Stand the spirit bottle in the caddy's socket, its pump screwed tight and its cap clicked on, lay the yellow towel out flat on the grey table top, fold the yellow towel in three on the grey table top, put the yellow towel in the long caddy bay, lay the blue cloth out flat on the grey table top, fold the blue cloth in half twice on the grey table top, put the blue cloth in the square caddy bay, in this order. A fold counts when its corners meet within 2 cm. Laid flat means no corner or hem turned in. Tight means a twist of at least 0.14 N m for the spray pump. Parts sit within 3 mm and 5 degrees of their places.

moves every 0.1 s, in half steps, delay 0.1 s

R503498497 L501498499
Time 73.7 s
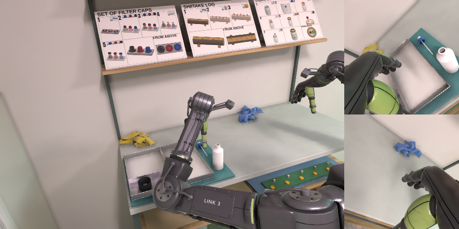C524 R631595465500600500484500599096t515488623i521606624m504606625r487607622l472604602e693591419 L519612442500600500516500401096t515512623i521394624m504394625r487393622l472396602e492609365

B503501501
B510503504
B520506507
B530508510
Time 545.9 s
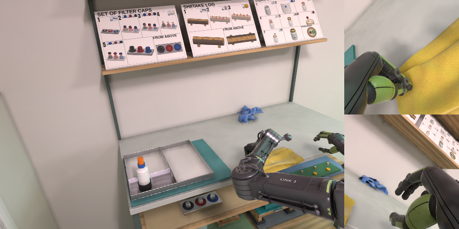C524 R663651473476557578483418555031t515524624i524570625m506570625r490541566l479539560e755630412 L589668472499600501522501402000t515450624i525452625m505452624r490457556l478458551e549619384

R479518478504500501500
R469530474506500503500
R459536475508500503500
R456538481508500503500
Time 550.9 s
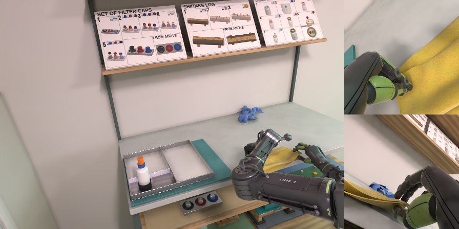C524 R642665478474547584486412545004t516541621i523559624m506560623r490541564l478539558e732645416 L589668472499600501522501402000t515450624i525452625m505452624r490457556l478458551e549619384

Rt502516494i499490497m499491497r500500497l501501498
Rt503525488i498486495m499487494r500500497
Rm499489495r500500497
Rt502524488i497485494m500489495r500500497l500500498
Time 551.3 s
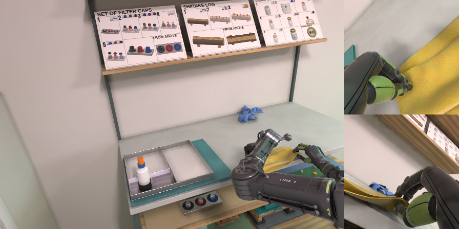C524 R642665478474547584486412545000t516542622i524558625m506556623r490540562l479540556e732645416 L589668472499600501522501402000t515450624i525452625m505452624r490457556l478458551e549619384

Rl500500498
Rt503524488i497484494m499489495r500501497l500500498
Ri497483494r500501497l500501498
Rt503525488m499488495l500501498
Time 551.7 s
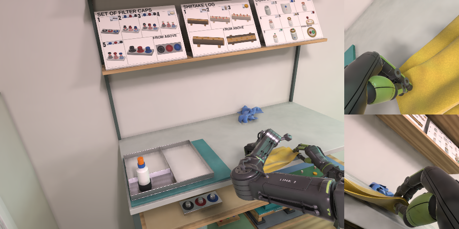C524 R642665478474547584486412545000t516542622i523558625m505555623r490541559l479540554e732645416 L589668472499600501522501402000t515450624i525452625m505452624r490457556l478458551e549619384

Ri497483493r500501498l500501498
Rt503526487m500488494
Rt503527487i497482493r500501499l500501499
Rr499501499
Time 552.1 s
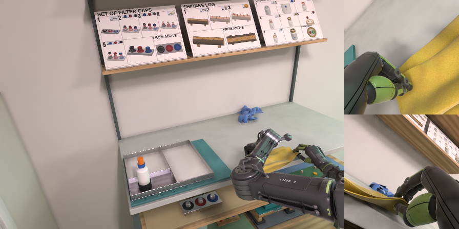C524 R642665478474547584486412545000t516542622i523558625m505554624r490542557l478541552e732645416 L589668472499600501522501402000t515450624i525452625m505452624r490457556l478458551e549619384

hold
Rt504527486m501488494
Ri499481492
Rr500501500
Rm501487493
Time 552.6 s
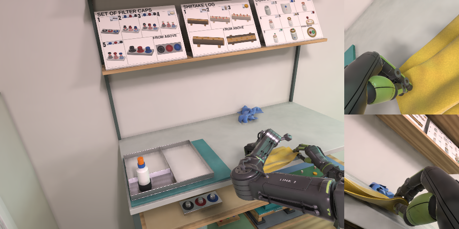C524 R642665478474547584486412545000t515542623i523557626m504554624r490543556l478542551e732645416 L589668472499600501522501402000t515450624i525452625m505452624r490457556l478458551e549619384

Rt504528486
hold
hold
Rm498486493
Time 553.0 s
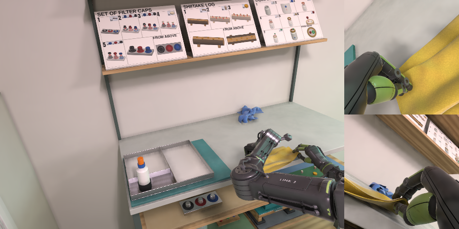C524 R642665478474547584486412545000t516543623i525556625m507554624r490543556l478542551e732645416 L589668472499600501522501402000t515450624i525452625m505452624r490457556l478458551e549619384

Ri495483493
L500498497i493516492
L500488497t503474486i494513494m499512493r500500501l500500501
Rt503528485i495482492 L499474496t501488494i497507497m500506497r500501502l500500503
Rm498486492 L499464493506502500500t500510500i499494500m501492500r500502505l501502506
R500498497 L500462489510502502500t499511501i497497500m500495501r500502508l500502504
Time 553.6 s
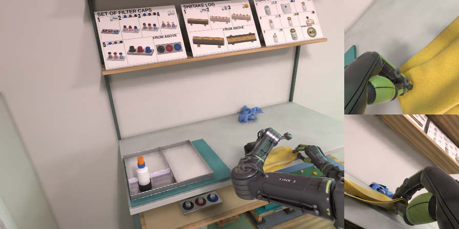C524 R642666478474547584486412545000t517543623i524556626m507554624r490543556l478542551e732645416 L589666471500600501522501402000t516450624i526452625m506452625r490458557l478458552e549618384

L499466479520504503500t499516501i498489500m500488501l500501502
L499470470531506506500t499510502i500495500m500495501r500500504l500500502
L496478462537508506500t499512501i500490500m500490500r500500502
L499484456537508506500t500503500i500498500m500498500
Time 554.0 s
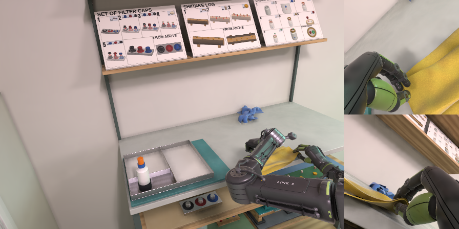C524 R642666478474547584486412545000t516543623i522556626m506553624r490543556l478542551e732645416 L588659468497599516519516403006t515463624i524443625m506443625r490460565l478460557e543618378

L501492455537506506500t500508500i499493500m500492500l500500501
L505498459538506505500t500502500i500499500m500498500
L509504461538506505500t500506500i500494500m500494500e485532445
L512510458538504505500t500502500i500498500m500498500l501501501
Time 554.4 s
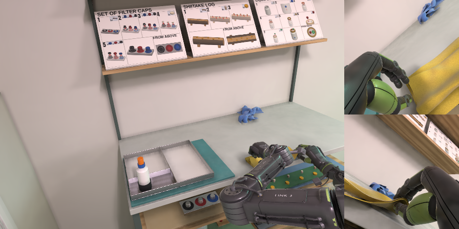C524 R641666478474547584486412545000t516543623i522556626m506553624r490543556l478542551e732645416 L588656460494590543512543411019t515470624i524436625m506436625r490460566l478460559e537624365

L515516458538502505500t500504500i500496500m500496500
L518520461540502503500m500498500
L516524468540502503500t500504500i500497500m500497500
L513530473538502505500e518546464
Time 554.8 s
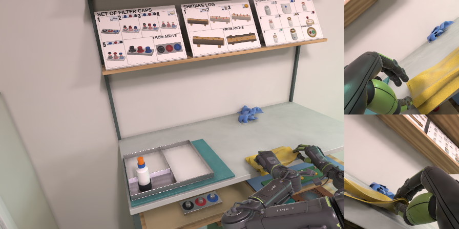C524 R641666478474547584486412545000t516543623i522556626m506553624r490543556l478542551e732645416 L591659452493574567509567426027t515474624i524433625m506432625r490460566l479461560e537633353

L510538487535502505500
L507542502531502503500i500499500
L504542510524502502500
L503538514517500503500
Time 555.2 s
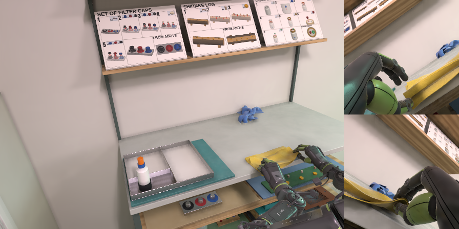C524 R641666478474547584486412545000t516543623i522556626m506553624r490543556l478542551e731645416 L593666450492554584505584446031t514476624i524431625m506431625r490460566l479461560e542643348

L501524510510500502500
L500508503
hold
hold
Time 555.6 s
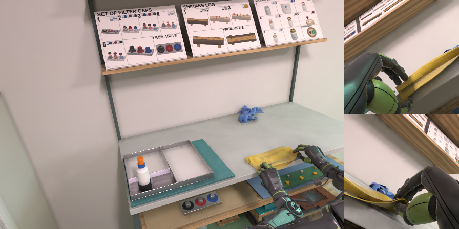C524 R641666478474547584486412545000t516543623i522556626m506553624r490543556l478542551e731645416 L593671453492547588505588453031t514476624i524430625m506431625r490460566l479461560e545647348

hold
hold
hold
hold
hold
hold
L501498499
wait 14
Lt501501500i500499500m500498500
L501498501
L501496504t500503500i500497500m500497500
L503494506
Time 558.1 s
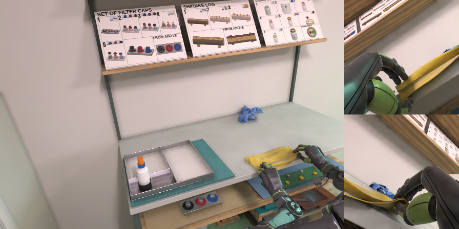C524 R641666478474547584486412545000t516543623i522556626m506553624r490543556l478542551e731645416 L593671453492547588505588453034t515477624i524429625m506429625r490460566l479461560e545647349

L503494509t500504500i500496500m500496500
L501496510m500497500
L500496508
L500496508
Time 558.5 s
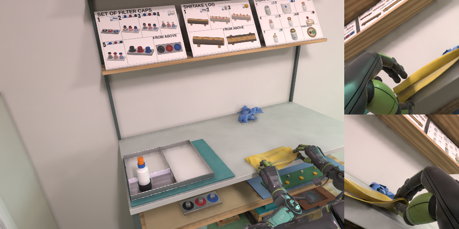C524 R642666478474547584486412545000t516543623i522556626m506553624r490543556l478542551e731645416 L593671455492547588505588453041t515481624i524425625m506425625r490460566l479461560e546647350

L500494508
L498494507
L497494506
L499492504m500501500
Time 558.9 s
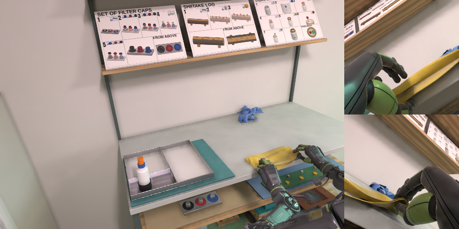C524 R641666478474547584486412545000t516543623i522556626m506553624r490543556l478542551e731645416 L593670457492547588505588453042t515481624i524425625m506425625r490460566l479461560e546647351

L500490503
L500488500t500499500i500501500e496492507
L499486499
L500486497t500498500i500502500m500501500
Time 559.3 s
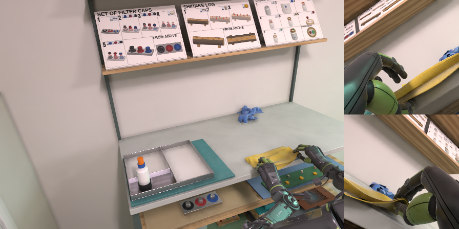C524 R642666478474547584486412545000t516543623i522556626m506553624r490543556l478542551e731645416 L593668458492547588505588453041t515481624i524425625m506426625r490460566l479461560e546646352

L501486499t500496500m500502500
L500486500t500499500m500501500
L500486500t500497500i500502500m500502500
L500486500t499500500i500501500m500501500
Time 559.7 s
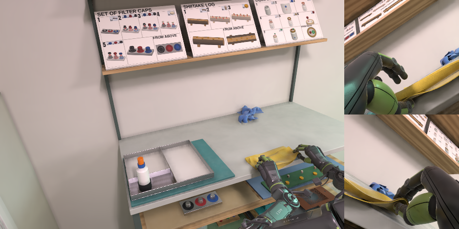C524 R642666478474547584486412545000t516543623i522556626m506553624r490543556l478542551e731645416 L593666458492547588505588453037t515479624i524427625m506427625r490460566l479461560e545645352

L499488501t500499500
L497490506t501492498i499504499m500503499r500500499l500500499
L497492508t500498500i500501500m500501500r500499500l500499500
L497494508t501492498i500504499m500504499r500500498l500499499
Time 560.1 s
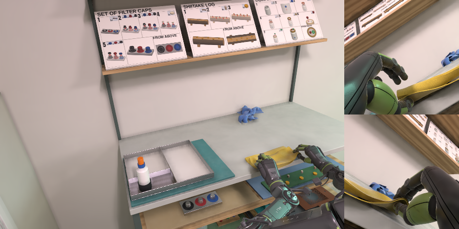C524 R641666478474547584486412545000t516543623i522556626m506553624r490543556l478542551e731645416 L592664459492547588505588453030t515474624i523430625m506429625r490460566l479461559e544644352

L497498508t500502501i500499501m500499501r500500501l500500501
L498498510t500503501i500500501m500500501
L500498508t499505501r500500501
L500498506
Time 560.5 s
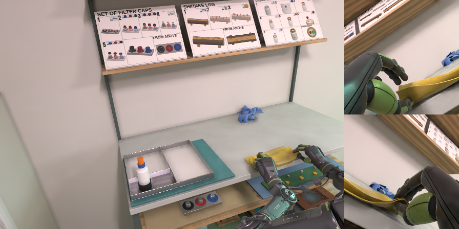C524 R641666478474547584486412545000t516543623i522556626m506553624r490543556l478542551e731645416 L591663461492547588505588453031t515475624i524430626m506430625r490460566l479461560e545644354

L499498504
hold
hold
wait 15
L500496500493498498500
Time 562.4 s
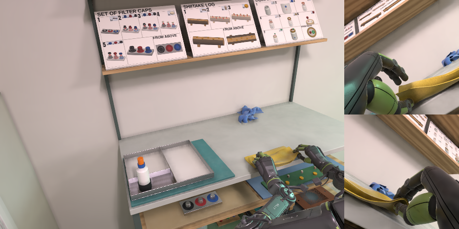C524 R641666478474547584486412545000t516543623i522556626m506553624r490543556l478542551e732645416 L591663462492547588505588453032t515477624i524430626m506430626r490460566l479461560e545644354

L500496503484500498500
L498494507476500498500
L500496508468500498500
L500496508465500498500e484464527
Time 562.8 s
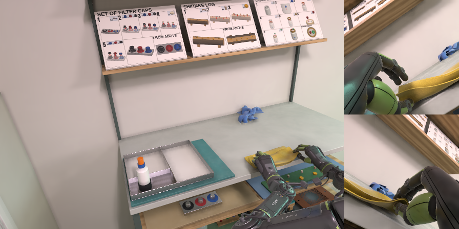C524 R641666478474547584486412545000t516543623i522556626m506553624r490543556l478542551e732645416 L591663463492556582506583444032t515477624i524430626m506430626r490460566l479461560e544642355

L500496508463500497500
L501498507463500497500
L501500504463500497500t500495500i500505499m500506499
L501502499472500497500
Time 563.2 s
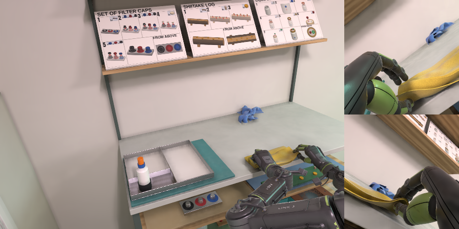C524 R641666478474547584486412545000t516543623i522556626m506553624r490543556l478542551e731645416 L591664465494576564507565424032t515477624i524430626m506430626r490460566l479461560e541634361

L503504492483502497500t500490500i500506500m500506500
L502506487t500496500i500504500m500504500
L500504489497500500500t500496500i500505500m500504500
Lt500496500i500505500m500505500
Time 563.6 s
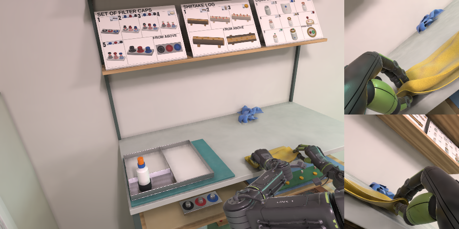C524 R641666478474547584486412545000t516543623i522556626m506553624r490543556l478542551e732645416 L591666463496585553508553416017t515469624i524437626m506437625r490460566l479461560e540630363

Lt501488497i499506498m500505498r500500499l500500499
Lt503475491i498512496m499511495r500500497l500500497
Lt503472487i498514494m499513493l501500497
Lt503480491i498510496m500510496r500500497
